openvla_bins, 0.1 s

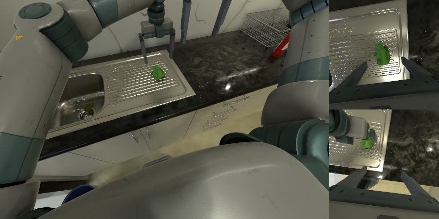R 136 -286 429, 0 53 85, 94 -29 18, 128. L -32 -273 588, 0 52 85, 94 -29 17, 128. Camera 461, 0 -52 -85

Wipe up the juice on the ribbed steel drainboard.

128 128 128 128 128 128 255 128 128 127 128 128 128 255
